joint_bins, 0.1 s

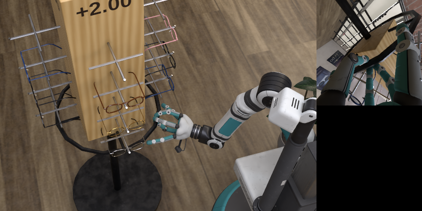R joints -54 23 140 -2 -78 0, 394 473 761, 56 82 6, -4 -5 100, 14, tips 0 -15 146, 95 -31 142, 7 12 147, -8 13 146, -96 -31 142. Torso joints 349. Camera -625 791 2346, 56 -18 -81, -28 -96 2

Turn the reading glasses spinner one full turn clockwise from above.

107 131 122 160 129 118 0 128 128 128 128 128 128 128 127 128 127 128 128 129 128 128 128
